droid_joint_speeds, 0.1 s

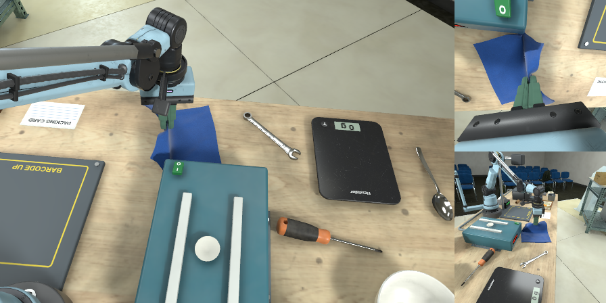R joints -21 32 122 5 94 -39, 394 171 982, -10 5 -99, -86 49 11, 4. Camera 199 -207 1481, 40 40 -83, 75 -66 5

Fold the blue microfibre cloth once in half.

[0.36, 0.72, -0.18, 0.25, 0.31, -0.29, 1.00]
